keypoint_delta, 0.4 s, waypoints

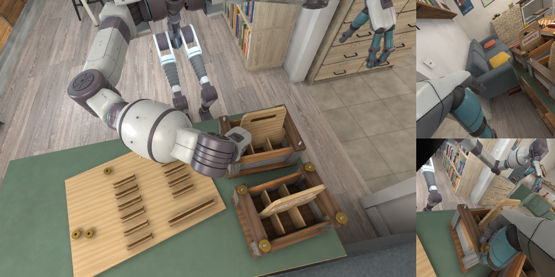R 41 613 290, 0 100 0, 65 0 76, 19, tips 22 37 153, 34 75 154, 9 78 154. L 478 477 605, 1 100 0, -34 0 94, 119, tips 21 14 152, 30 -130 154, 6 -130 154. Camera 1523, -6 86 50, 100 7 0

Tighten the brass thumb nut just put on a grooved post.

R498499500510501527497500480t502533487i497485494m499481492 L500500500
